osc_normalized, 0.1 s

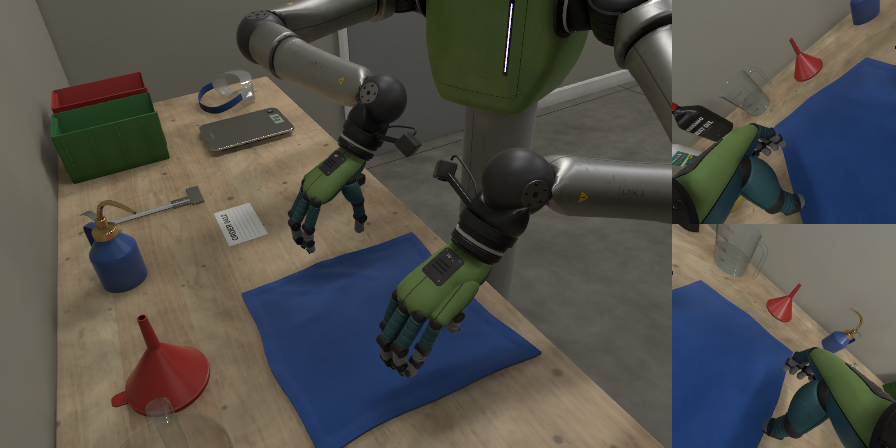R 541 21 981, 0 0 -100, 94 -33 0, 76, tips 15 4 125, 21 93 126, 4 96 125, -12 94 122, -28 94 107. L 625 259 980, 0 0 -100, -94 33 0, 75, tips 15 -4 125, 21 -93 126, 4 -96 125, -12 -94 122, -28 -95 107. Camera 987 522 1476, -55 -61 -58, -70 71 -9

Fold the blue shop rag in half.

[0.005, 0.007, -0.043, 0.000, 0.000, 0.000, -0.32, 0.000, 0.082, 0.000, 0.000, -0.046, 0.005, 0.000, -0.030, 0.000, 0.000, 0.000, 0.000, 0.000, 0.000, 0.000, 0.010, -0.004, -0.044, 0.000, 0.000, 0.000, -0.32, 0.000, -0.089, 0.000, 0.000, 0.052, 0.005, 0.000, 0.038, 0.000, 0.000, 0.000, 0.000, 0.000, 0.000, 0.000]
